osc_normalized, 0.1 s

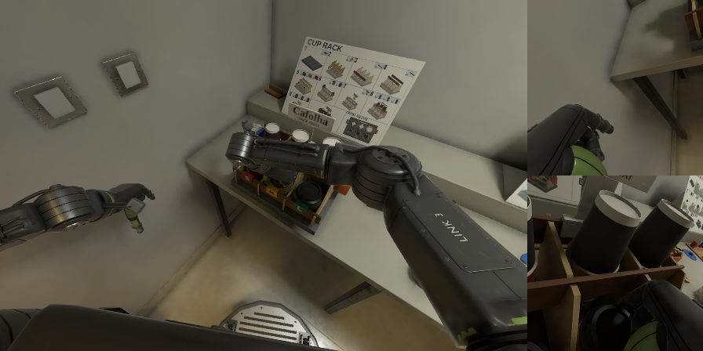R 510 13 92, 16 -1 -99, 25 -97 5, 54, tips 15 1 124, 16 96 127, 6 45 63, -10 43 56, -22 42 51. L 334 382 97, 0 0 -100, -99 -17 0, 61, tips 15 5 125, 15 -99 126, 6 -43 74, -10 -40 66, -21 -39 60. Base. Head 8 50. Camera 98 14 600, 63 9 -77, 14 -99 0

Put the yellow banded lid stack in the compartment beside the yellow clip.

[0.000, 0.000, 0.009, 0.000, 0.000, 0.000, -0.14, 0.000, 0.000, 0.000, 0.000, 0.000, 0.000, 0.000, 0.000, 0.000, 0.000, 0.000, 0.000, 0.000, 0.000, 0.000, 0.000, 0.000, 0.000, 0.000, 0.000, 0.000, -0.25, 0.000, 0.000, 0.000, 0.000, 0.000, 0.000, 0.000, 0.000, 0.000, 0.000, 0.000, 0.000, 0.000, 0.000, 0.000, 0.000, 0.000, 0.000, 0.000, 0.000]
